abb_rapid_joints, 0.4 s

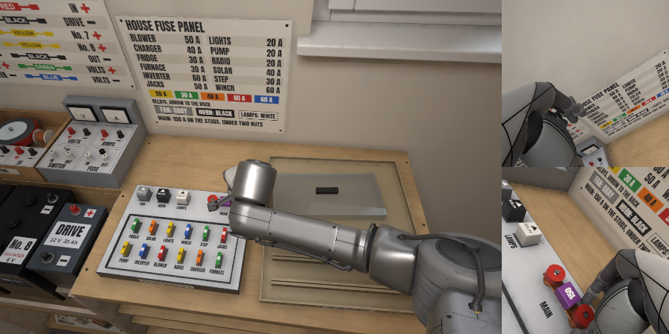R joints 53 41 -76 93 31 -50 60, 694 -121 59, -1 -1 -100, 94 35 -1, 18, tips 15 27 134, 17 75 135, 7 47 80, -11 43 71. L joints 98 41 -49 93 70 -105 66, 688 69 619, 0 0 -100, -100 0 0, 104, tips 9 10 133, 25 -112 135, 7 -113 135, -11 -113 131. Torso joints 833. Base. Camera 257 -187 711, 65 4 -76, 2 -100 -3
T_ROB_R: MoveAbsJ [52.5,41.5,-76.2,93.2,30.9,-49.9,59.7], vmax, fine, tool0;
T_ROB_R: g_MoveTo 17.7;
T_ROB_R: Set_thumb [14.7,26.8,133.8];
T_ROB_R: Set_index [16.5,74.8,135.4];
T_ROB_R: Set_middle [6.8,46.7,79.9];
T_ROB_R: Set_ring [-11.0,43.3,71.0];
T_ROB_L: MoveAbsJ [98.1,41.4,-48.7,93.2,69.6,-105.2,65.6], vmax, fine, tool0;
T_ROB_L: g_MoveTo 103.7;
T_ROB_L: Set_thumb [8.8,9.9,133.1];
T_ROB_L: Set_index [24.9,-112.5,134.8];
T_ROB_L: Set_middle [6.5,-112.6,135.3];
T_ROB_L: Set_ring [-11.3,-113.2,131.3];
Set_torso [833.1];
Set_base [0.0,0.0,0.0];

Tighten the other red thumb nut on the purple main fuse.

T_ROB_R: MoveAbsJ [53.4,42.9,-77.0,93.0,34.4,-45.1,54.1], vmax, fine, tool0;
T_ROB_R: g_MoveTo 11.3;
T_ROB_R: Set_thumb [15.7,30.8,133.8];
T_ROB_R: Set_index [16.6,67.6,134.7];
T_ROB_R: Set_middle [6.3,46.9,79.4];
T_ROB_R: Set_ring [-11.0,43.3,71.1];
T_ROB_L: MoveAbsJ [98.2,41.4,-48.7,93.3,69.6,-105.2,65.6], vmax, fine, tool0;
